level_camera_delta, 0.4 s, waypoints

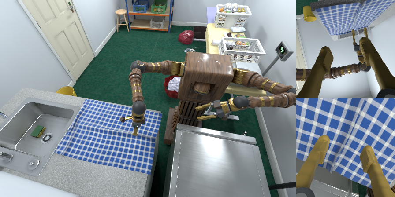R -109 776 361, -18 98 -8, 6 9 99, 56. L 271 688 406, -87 50 2, -3 -1 -100, 49. Camera 1796, -3 79 61, 100 4 0

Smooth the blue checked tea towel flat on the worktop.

R572528470508518478504 L500500500500500500500
